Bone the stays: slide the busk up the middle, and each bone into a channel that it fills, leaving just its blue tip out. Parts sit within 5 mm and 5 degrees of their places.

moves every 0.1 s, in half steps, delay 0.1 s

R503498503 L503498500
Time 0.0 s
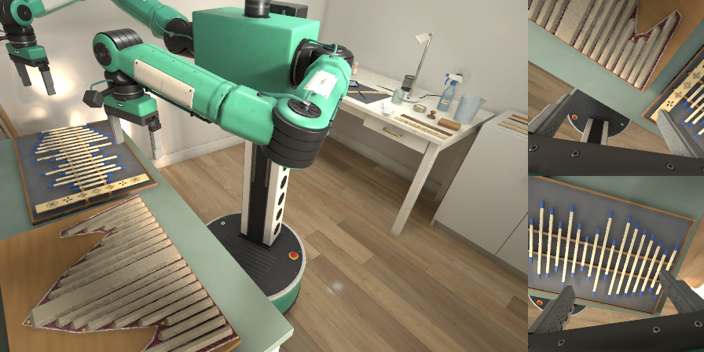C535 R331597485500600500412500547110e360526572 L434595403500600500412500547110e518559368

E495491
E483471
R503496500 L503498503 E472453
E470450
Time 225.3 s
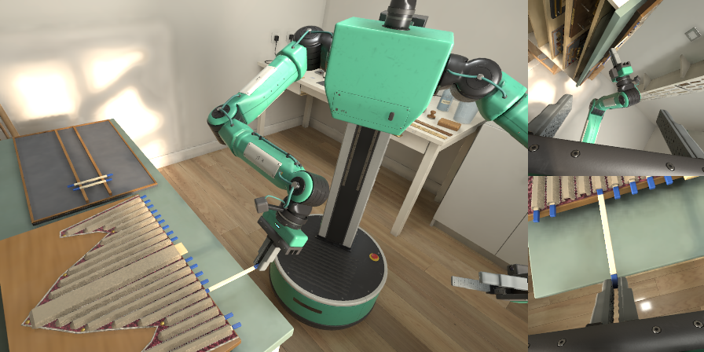C535 R508646365458586472445500583007e481601459 L613625348403508522481418446110e723597407

R434498458e500480486
R426500449500500500500e504476481
R420498448e509476477
R425498454e512480479
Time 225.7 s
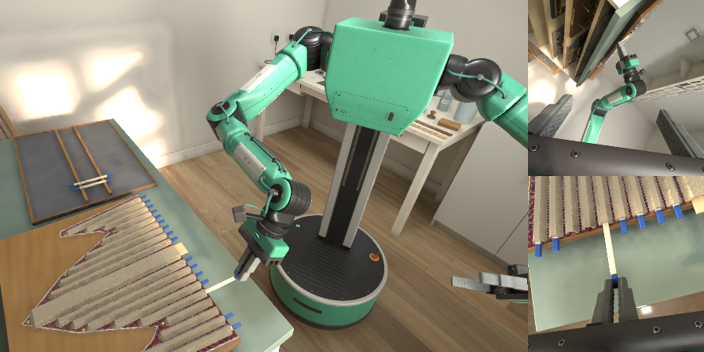C535 R495646356458587473445499584007e481597457 L613625348403508522481418446110e723597407

R444500469
R468500483
R486500495
hold
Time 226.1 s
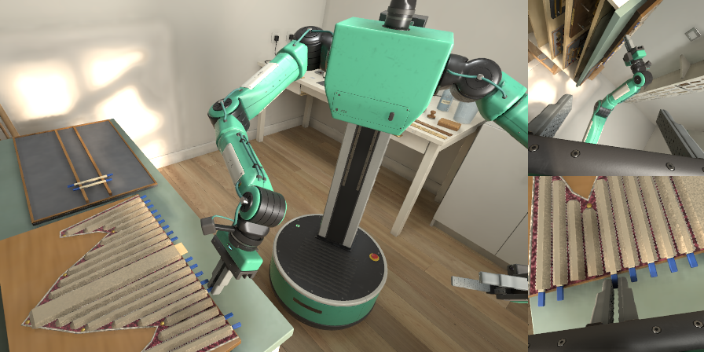C535 R484646348458587473445499584007e483594454 L613625348403508522481418446110e723597407

hold
R496500502500500500514
R496500502500500500509
hold
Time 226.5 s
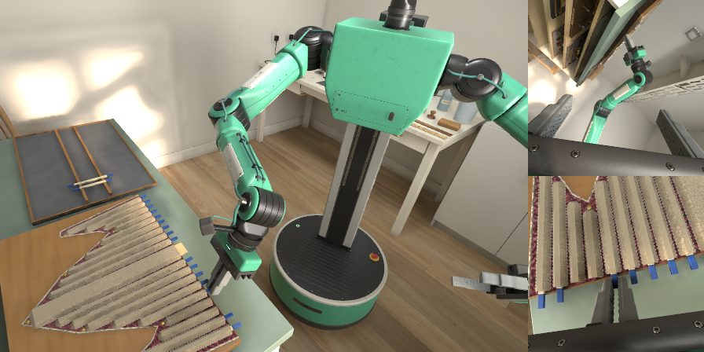C535 R483646348458587473445499583010e483594454 L613625348403508522481418446110e723597407

hold
hold
hold
R501496503
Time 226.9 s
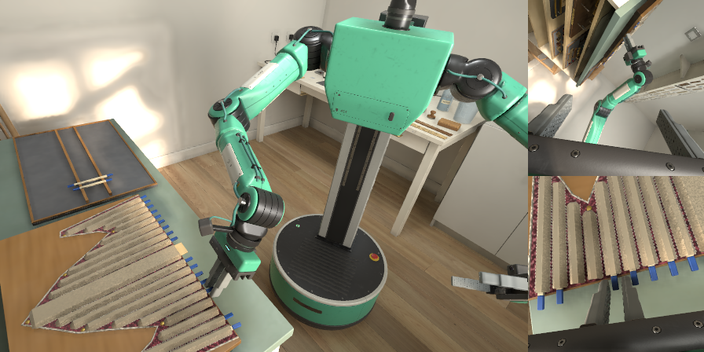C535 R483646348458587473445499583016e483594454 L613625348403508522481418446110e723597407

R507478507
R510458517
R487458537
R455470559
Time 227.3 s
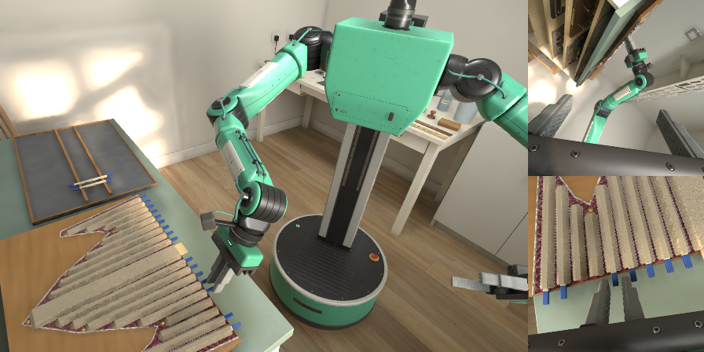C535 R484642349458587473445499583016e481593454 L613625347403508522481418446110e723597407

R436484573e437494564
R429490580500498500500
R426496580
R426500580
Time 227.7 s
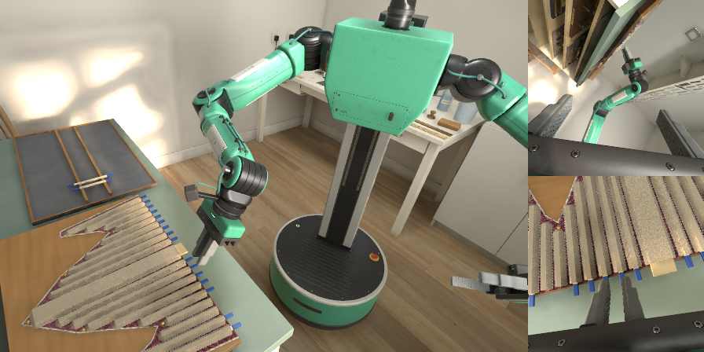C535 R472638364458586472444500583016e468592468 L613625348403508522481418446110e723597407

R427502579500498500500
R429502580e455490580
R430500578
R428498577
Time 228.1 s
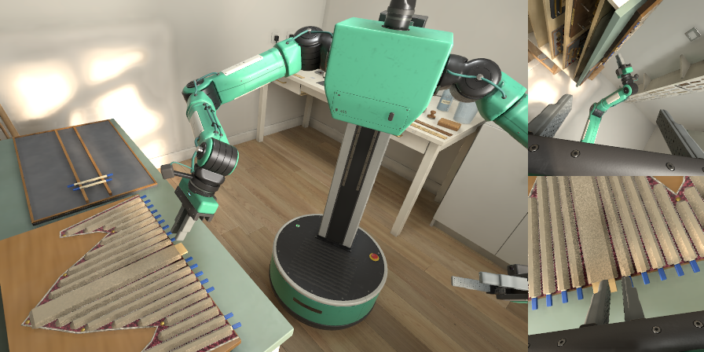C535 R457638380458586472443500582016e457592487 L613625348403508522481418446110e724597407

R428500577501498498500
R426500576
R423500578e477478579
R423500581500498500500e479472580
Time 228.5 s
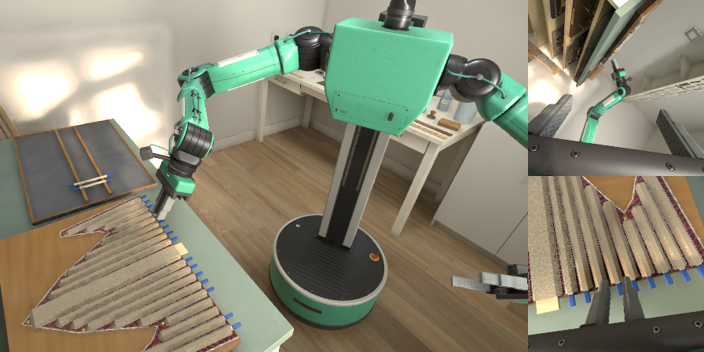C535 R441638397459587472442500582016e450589505 L613625348403508522481418446110e723597407

R424498579
R424496579
R427496579
R428498581500498500500
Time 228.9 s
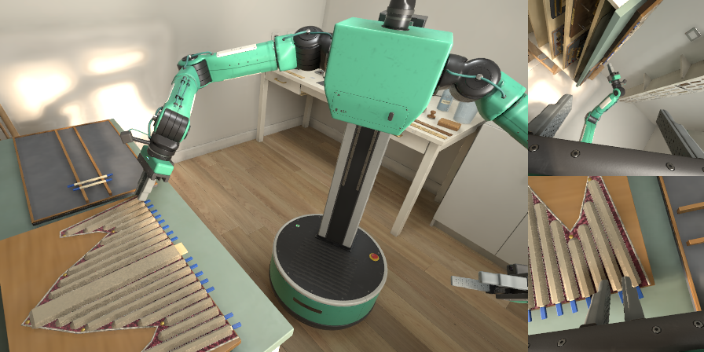C535 R424638414459587471442500581016e446583523 L613625348403508522481418446110e723597407

R426496580
R424498579
R427502579500498500500
R431508579
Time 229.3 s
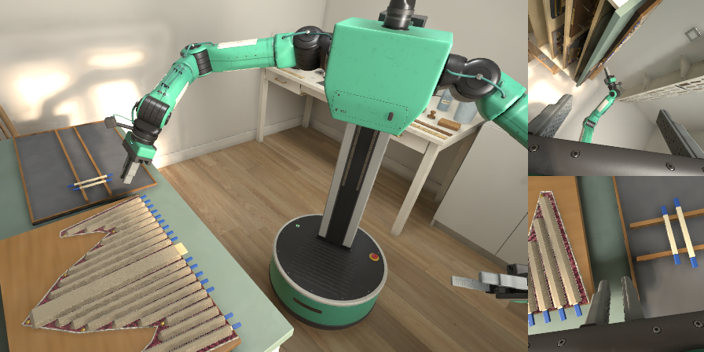C535 R408638431460587471441500581016e446578538 L613625348403508522481418446110e723597407

R435516577
R438524574
R447524563500498500500
R461520546
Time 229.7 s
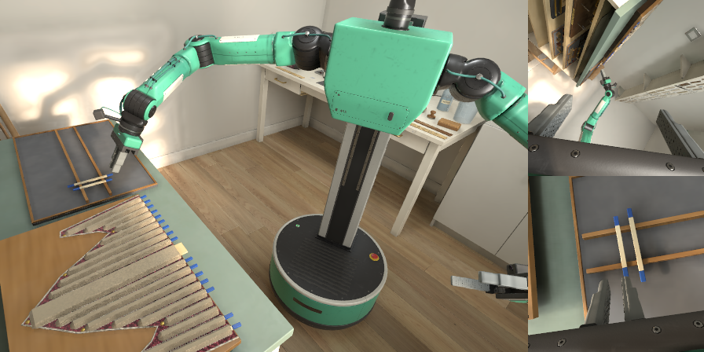C535 R393642447460587470440500580016e447573549 L613625348403508522481418446110e723597407

R480510525
hold
hold
hold
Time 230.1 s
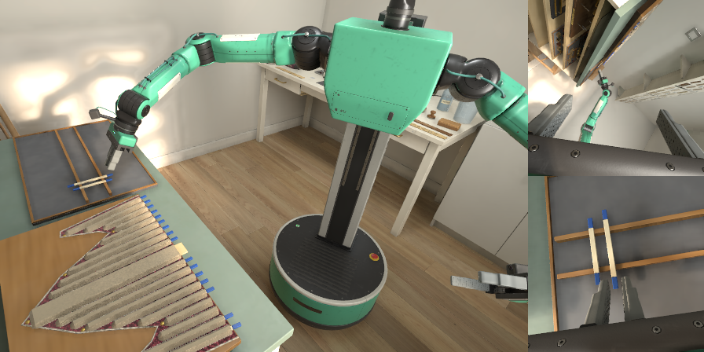C535 R387645453461587470439500579016e448572552 L613625348403508522481418446110e723597407

hold
hold
R504498501
hold
hold
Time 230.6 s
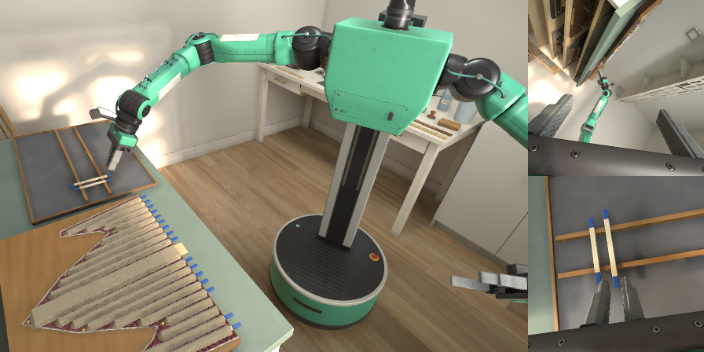C535 R388645453460587470439500579016e448572552 L613625348403508522481418446110e723597407

R502498501
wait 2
R503512499e499500494
R503526499
R500530500
R500528500
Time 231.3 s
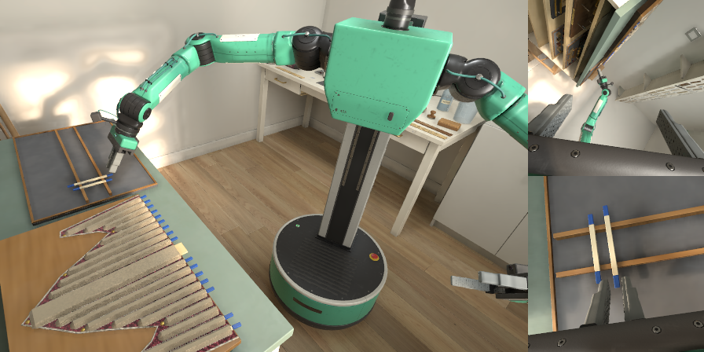C535 R388648453460587470439500579016e447573551 L613625348403508522481418446110e723598407

R502518501
R502508501
hold
hold
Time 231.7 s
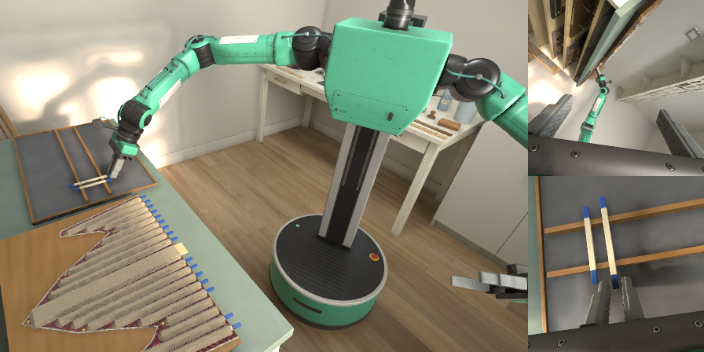C535 R388652453460587470439500580016e447574549 L613625348403508522481418446110e723598407

R502498501500500500484
hold
hold
hold
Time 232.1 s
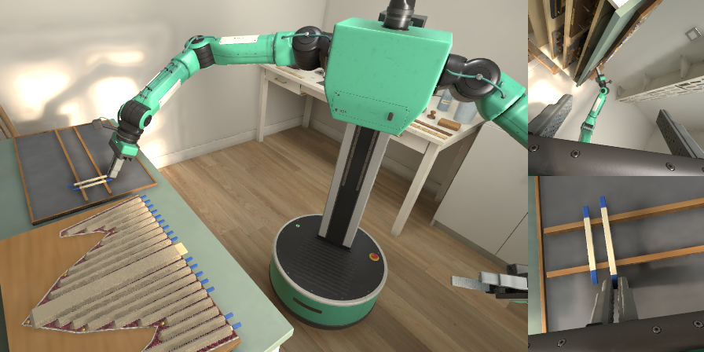C535 R388652453460587470439500579007e447574549 L613625348403508522481418446110e723598407

R502494501
R502480501
R506460499
R521440487
R540432469500502500500
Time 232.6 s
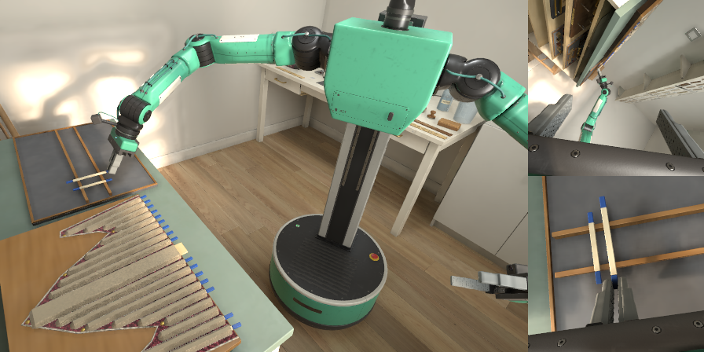C535 R389647452460587470439500580007e447573550 L613625348403508522481418446110e723598407

R565450450
R584476437500502500500
R592494432
R591496434500502500500e493520449
